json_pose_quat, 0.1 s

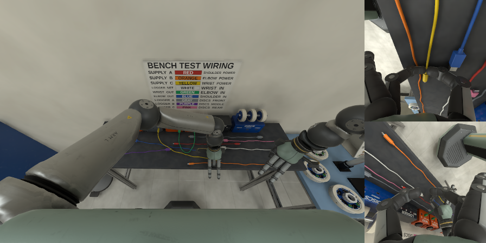R 345 -400 163, 5 17 -98, -82 58 6, 15, tips 0 -17 129, 23 100 131, 0 16 131, -23 96 135. L 406 -188 0, -7 -17 -98, 99 -14 -5, 0, tips 0 11 128, 23 -100 131, 0 -6 130, -23 -99 132. Base. Head 0 51. Camera 130 -4 708, 63 0 -78, 0 -100 0
{"right": {"position": [0.345, -0.400, 0.163], "rotation": [0.062, -0.456, 0.885, 0.065], "gripper": 0.015, "thumb": [0.000, -0.017, 0.129], "index": [0.023, 0.100, 0.131], "middle": [0.000, 0.016, 0.131], "ring": [-0.023, 0.096, 0.135]}, "left": {"position": [0.406, -0.188, 0.000], "rotation": [0.040, 0.751, 0.654, -0.082], "gripper": 0.000, "thumb": [0.000, 0.011, 0.128], "index": [0.023, -0.100, 0.131], "middle": [0.000, -0.006, 0.130], "ring": [-0.023, -0.099, 0.132]}, "base": [0.000, 0.000, 0.000], "head": [0.002, 0.890]}

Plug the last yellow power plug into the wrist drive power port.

{"right": {"index": [0.023, 0.103, 0.129], "ring": [-0.023, 0.100, 0.131]}, "left": {"position": [0.406, -0.188, -0.001], "rotation": [0.039, 0.751, 0.654, -0.082], "thumb": [0.000, 0.004, 0.124], "index": [0.023, -0.094, 0.136], "middle": [0.000, 0.009, 0.121], "ring": [-0.023, -0.093, 0.137]}, "head": [0.003, 0.888]}
